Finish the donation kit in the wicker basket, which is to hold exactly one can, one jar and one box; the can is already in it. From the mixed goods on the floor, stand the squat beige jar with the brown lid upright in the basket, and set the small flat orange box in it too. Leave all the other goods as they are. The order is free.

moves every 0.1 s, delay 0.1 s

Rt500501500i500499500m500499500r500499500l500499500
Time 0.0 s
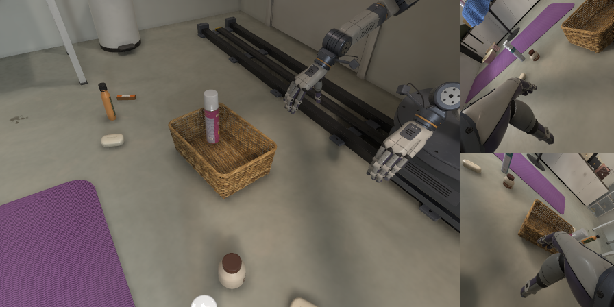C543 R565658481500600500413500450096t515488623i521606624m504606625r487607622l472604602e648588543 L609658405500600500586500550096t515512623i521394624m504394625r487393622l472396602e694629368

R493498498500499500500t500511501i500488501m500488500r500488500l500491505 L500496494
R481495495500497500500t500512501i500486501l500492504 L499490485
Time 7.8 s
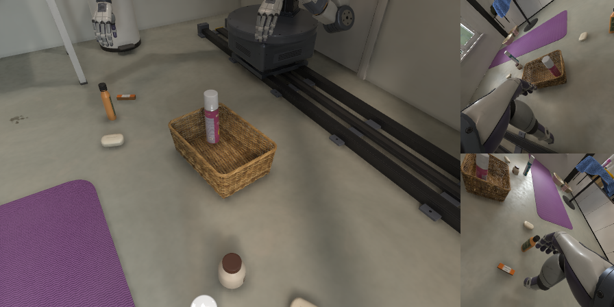C543 R375637575500600500503500400071t515504625i521589625m504590625r488591622l472592608e420587664 L532621548500600500544500590096t515512623i521394624m504394625r487393622l472396602e610620581

R500515500e500515500 L500515500e500515499
R500521500e500521500 L500521500e500521500
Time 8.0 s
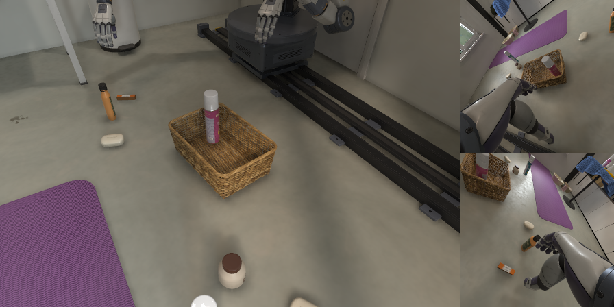C543 R375639575500600500503500400071t515504625i521589625m504590625r488591622l472592608e420588664 L532623548500600500544500590096t515512623i521394624m504394625r487393622l472396602e611621581

R500525500e501523499 L500525500e502522502
R500526500e501523499 L500527500e503522503
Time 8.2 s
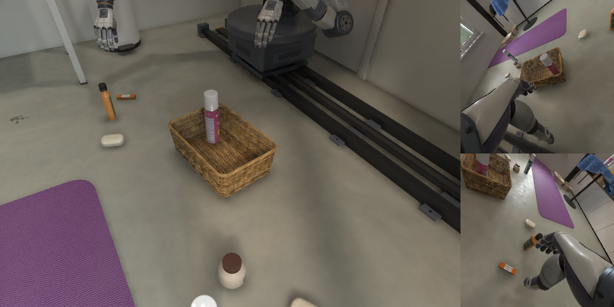C543 R375644575500600500503500400071t515504625i521589625m504590625r488591622l472592608e420593664 L532628548500600500544500590096t515512623i521394624m504394625r487393622l472396602e611626581

R500525500e501523500 L500525500e502522501
R500521500e500521500 L500521500e500521500
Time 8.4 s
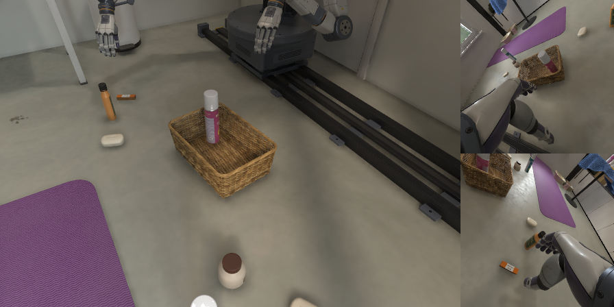C543 R375650575500600500503500400071t515504625i521589625m504590625r488591622l472592608e420598664 L532634548500600500544500590096t515512623i521394624m504394625r487393622l472396602e611630582

R500521500e500521499 L500520500e499521500
R499520500e500520500 L500520500e499521499
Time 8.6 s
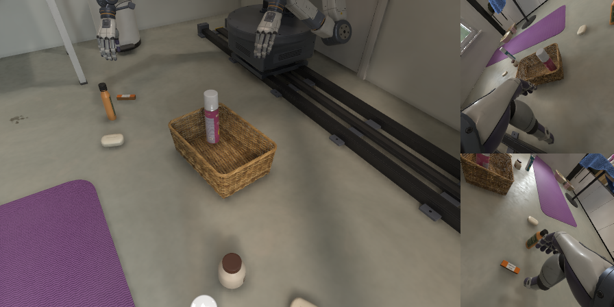C543 R375654575500600500503500400071t515504625i521589625m504590625r488591622l472592608e420602664 L532638548500600500544500590096t515512623i521394624m504394625r487393622l472396602e611635582

R499519500e499520500 L500520500e499521499
R500521500e500521500 L500521500e500522500
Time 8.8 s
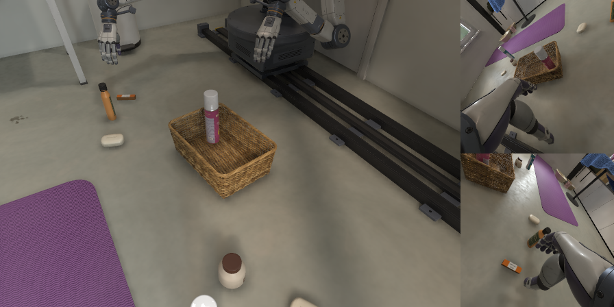C543 R374659575500600500503500400071t515504625i521589625m504590625r488591622l472592608e420607664 L532643548500600500544500590096t515512623i521394624m504394625r487393622l472396602e611639582

R500522500e500522500 L500521500e499522500
R500522500e500522500 L500522500e500522500
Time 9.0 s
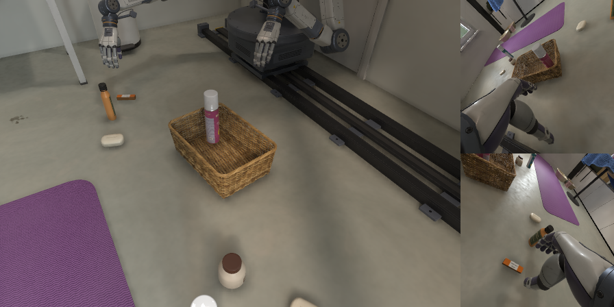C543 R375663575500600500503500400071t515504625i521589625m504590625r488591622l472592608e420611664 L532647548500600500544500590096t515512623i521394624m504394625r487393622l472396602e611644582

R500522500e500522500 L500522500e500522500
R500522500e500521500 L500521500e500521500
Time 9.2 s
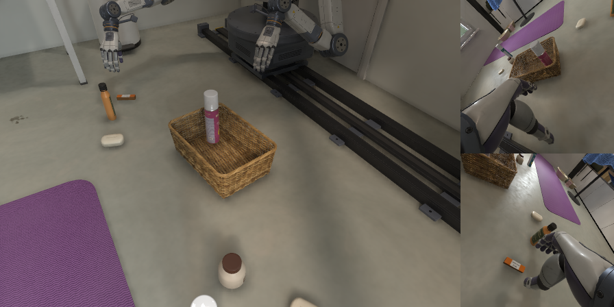C543 R375668575500600500503500400071t515504625i521589625m504590625r488591622l472592608e420616664 L532652548500600500544500590096t515512623i521394624m504394625r487393622l472396602e611648582

R500519500e500520500 L500518500e498521499
R500513500e499518501 L500513500e496519496
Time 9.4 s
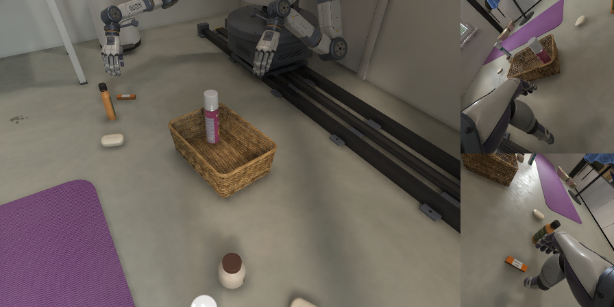C543 R375673575500600500503500400071t515504625i521589625m504590625r488591622l472592608e420620664 L532656548500600500544500590096t515512623i521394624m504394625r487393622l472396602e611653582

R500505500 L500506500e497511497
hold
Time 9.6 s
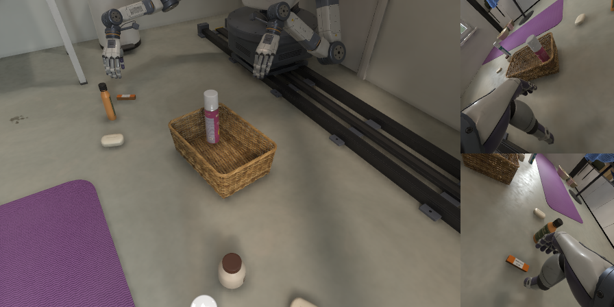C543 R375675575500600500503500400071t515504625i521589625m504590625r488591622l472592608e420624664 L532658548500600500544500590096t515512623i521394624m504394625r487393622l472396602e610657581

hold
hold
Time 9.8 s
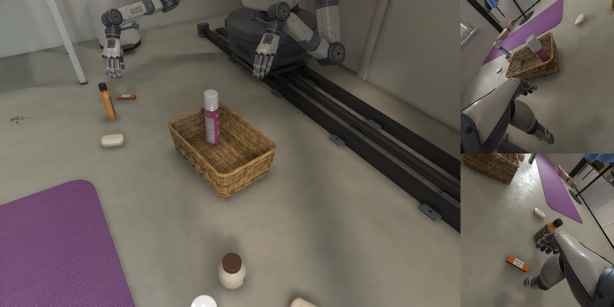C543 R374674575500600500503500400071t515504625i521589625m504590625r488591622l472592608e420625664 L532658548500600500544500590096t515512623i521394624m504394625r487393622l472396602e610658581

hold
R501509497
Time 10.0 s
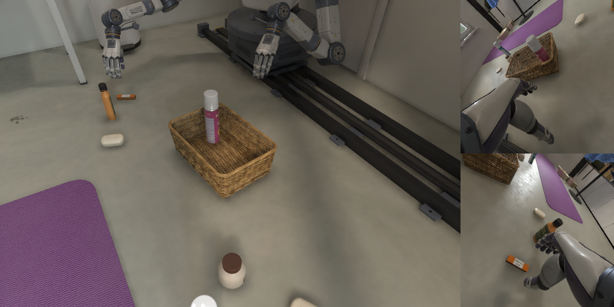C543 R375675575500600500503500400071t515504625i521589625m504590625r488591622l472592608e420625664 L532658548500600500544500590096t515512623i521394624m504394625r487393622l472396602e610658581

R503519494
R504528492500499500500
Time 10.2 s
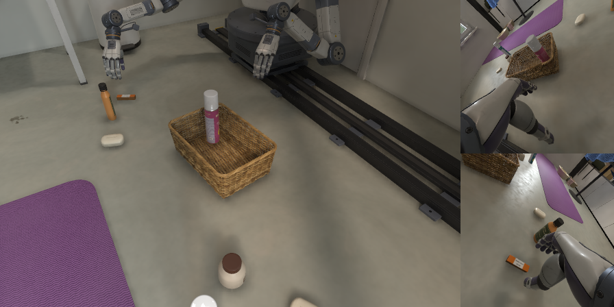C543 R375677574500600500503500400071t515504625i521589625m504590625r488591622l472592608e420625664 L532658548500600500544500590096t515512623i521394624m504394625r487393622l472396602e610658581

R505531491
R504528492500499500500
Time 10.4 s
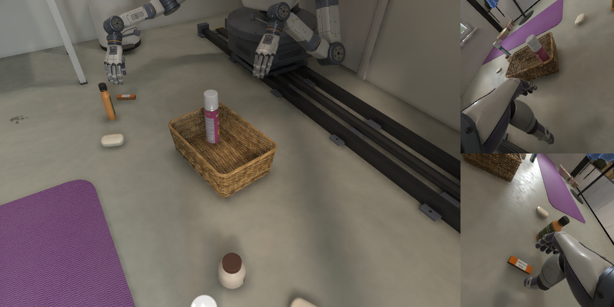C543 R376683573500600500503500400071t515504625i521589625m504590625r488591622l472592608e422627661 L532658548500600500544500590096t515512623i521394624m504394625r487393622l472396602e610658581

R503521494
R501510497
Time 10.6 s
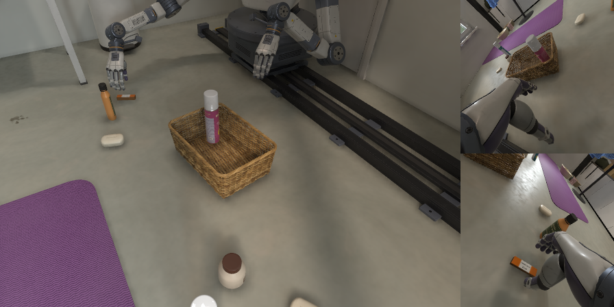C543 R377688571500600500504500400071t515504625i521589625m504590625r488591622l472592608e423629658 L532659548500600500544500590096t515512623i521394624m504394625r487393622l472396602e610658581

R501504499
hold
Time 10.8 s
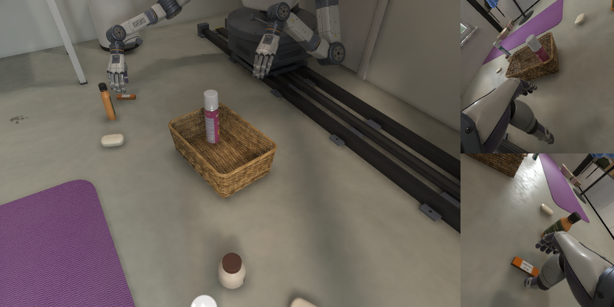C543 R377690571500600500504500400071t515504625i521589625m504590625r488591622l472592608e424630657 L532658548500600500544500590096t515512623i521394624m504394625r487393622l472396602e610658581

R500500500
R499502500t500504500i500494500m500495500r500495500l500495501
R499511500
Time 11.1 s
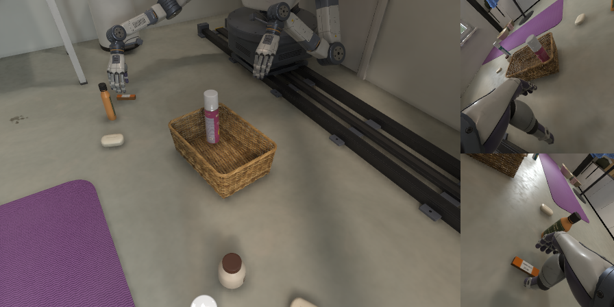C543 R377690571500600500504500400071t515504625i521589625m504590625r488590622l472592608e424630657 L532658548500600500544500590096t515512623i521394624m504394625r487393622l472396602e610658581

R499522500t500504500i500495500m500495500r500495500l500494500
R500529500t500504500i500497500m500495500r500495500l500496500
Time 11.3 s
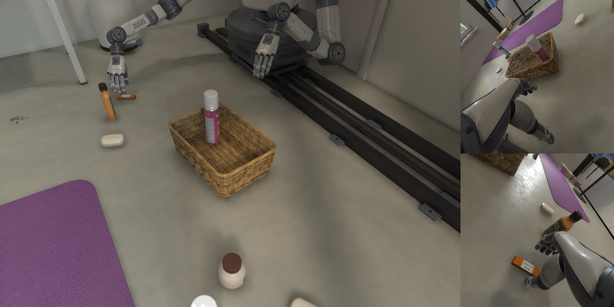C543 R377693571500600500504500400063t515507625i521584625m504586625r488586622l473587609e424631656 L532658548500600500544500590096t515512623i521394624m504394625r487393622l472396602e610658581

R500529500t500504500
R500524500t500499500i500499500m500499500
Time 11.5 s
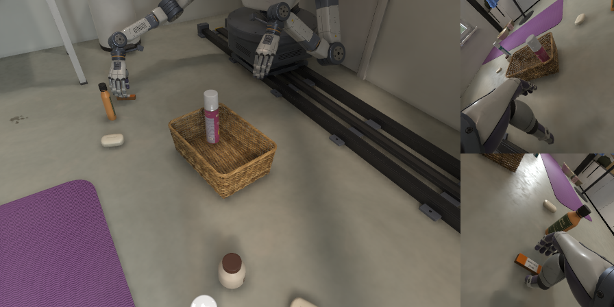C543 R377699571500600500504500400059t515509625i521583625m504583625r488583622l473584609e426632653 L532659548500600500544500590096t515512623i521394624m504394625r487393622l472396602e610658581

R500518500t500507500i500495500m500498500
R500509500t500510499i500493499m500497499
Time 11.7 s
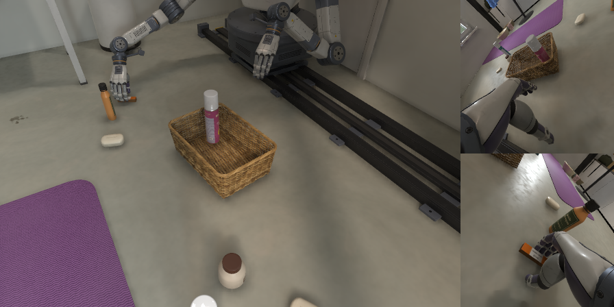C543 R377704571500600500504500400058t515510625i521582625m504582625r488582622l473584609e427633650 L532659548500600500544500590096t515512623i521394624m504394625r487393622l472396602e610658581

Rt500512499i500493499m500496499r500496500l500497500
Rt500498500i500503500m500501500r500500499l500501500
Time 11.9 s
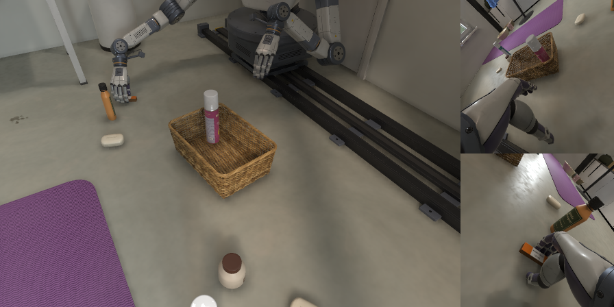C543 R377705571500600500504500400047t515517624i521577625m504580625r488582622l473584609e428634649 L532658548500600500544500590096t515512623i521394624m504394625r487393622l472396602e610658581

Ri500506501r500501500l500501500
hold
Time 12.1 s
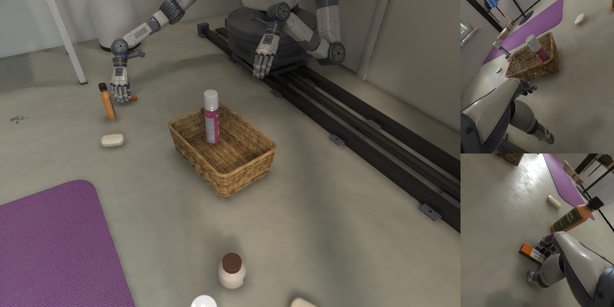C543 R377705571500600500504500400047t515517624i521579625m504580625r488581621l472583609e428634649 L532659548500600500544500590096t515512623i521394624m504394625r487393622l472396602e610658581

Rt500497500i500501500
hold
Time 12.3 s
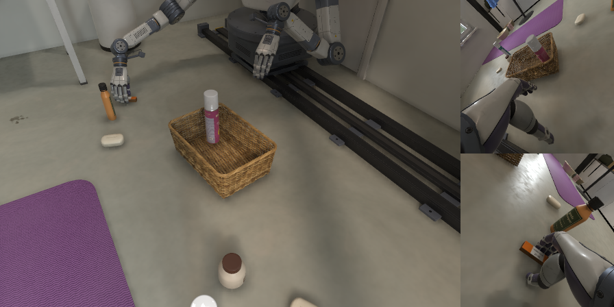C543 R377705571500600500504500400054t515513624i521582625m504581625r488582622l472584609e428634649 L532659548500600500544500590096t515512623i521394624m504394625r487393622l472396602e610658581

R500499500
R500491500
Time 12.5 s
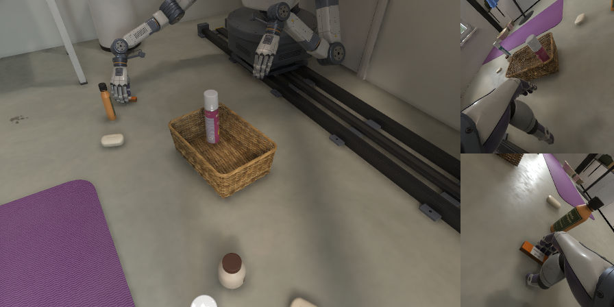C543 R377705571500600500504500400054t515513624i521582625m504581625r488582622l472584609e428634649 L532659548500600500544500590096t515512623i521394624m504394625r487393622l472396602e610658581

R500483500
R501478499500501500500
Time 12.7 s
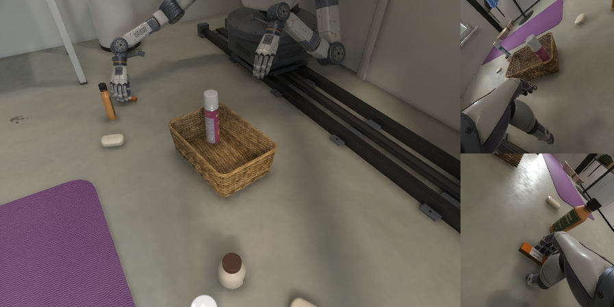C543 R377703571500600500504500400054t515512624i521582625m504581625r488582622l472584609e428633650 L532659548500600500544500590096t515512623i521394624m504394625r487393622l472396602e610658581

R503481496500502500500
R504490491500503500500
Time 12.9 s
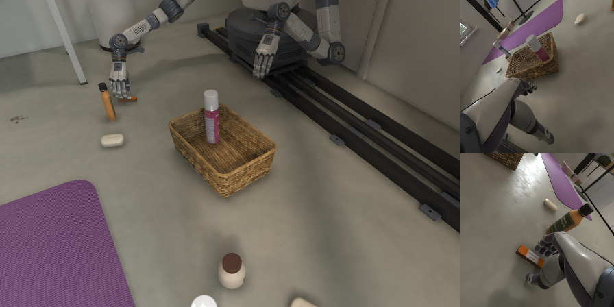C543 R377698570500600500503500400054t515512624i521582625m504581625r488582622l472584609e426633653 L532659548500600500544500590096t515512623i521394624m504394625r487393622l472396602e610658581

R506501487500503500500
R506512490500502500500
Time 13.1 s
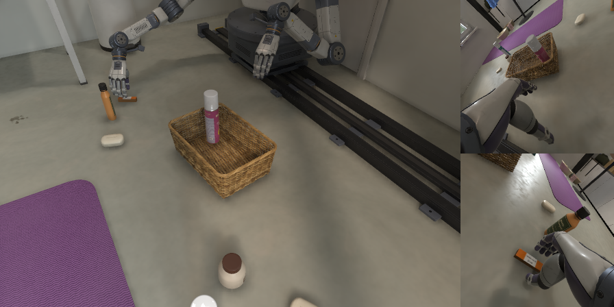C543 R378697568500600500501500400054t515512624i521582625m504581625r488582622l472584609e426633654 L532659548500600500544500590096t515512623i521394624m504394625r487393622l472396602e610658581

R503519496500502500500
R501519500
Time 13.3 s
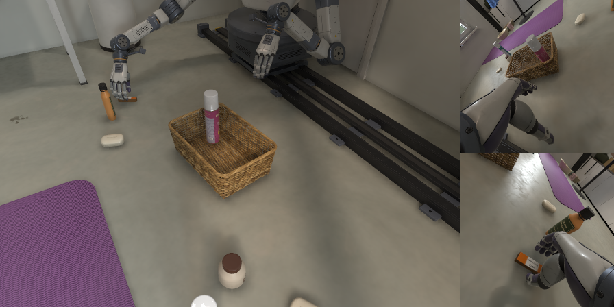C543 R379700566500600500500500400054t515512624i521582625m504581625r488582622l472584609e427633652 L532659548500600500544500590096t515512623i521394624m504394625r487393622l472396602e610658581

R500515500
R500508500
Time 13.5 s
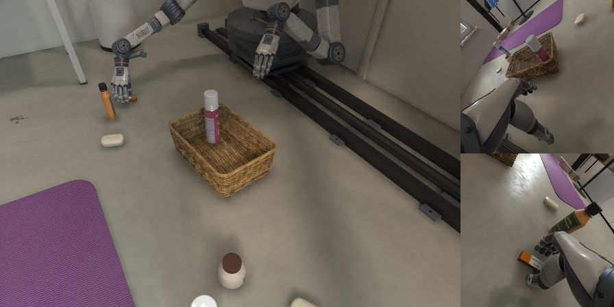C543 R379704567500600500499500400054t515512624i521582625m504581625r488582622l472584609e428634650 L532659548500600500544500590096t515512623i521394624m504394625r487393622l472396602e610658581

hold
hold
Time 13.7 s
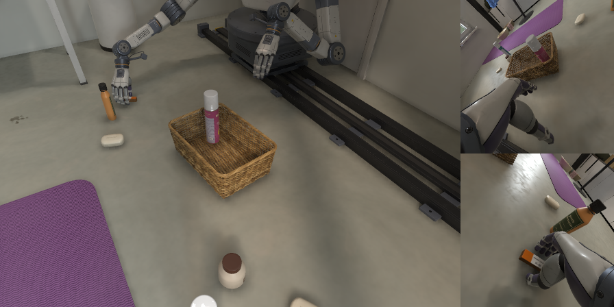C543 R379705567500600500499500400054t515512624i521582625m504581625r488582622l472584609e429635649 L532659548500600500544500590096t515512623i521394624m504394625r487393622l472396602e610658581

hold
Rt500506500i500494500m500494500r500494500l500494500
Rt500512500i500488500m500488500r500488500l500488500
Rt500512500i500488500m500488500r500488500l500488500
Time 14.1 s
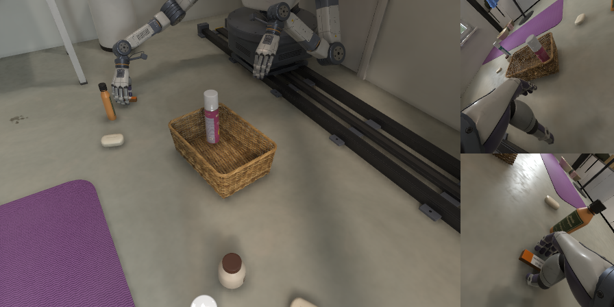C543 R379705566500600500499500400052t515513624i521580625m504580625r488581622l473582609e429635649 L532659548500600500544500590096t515512623i521394624m504394625r487393622l472396602e610658581

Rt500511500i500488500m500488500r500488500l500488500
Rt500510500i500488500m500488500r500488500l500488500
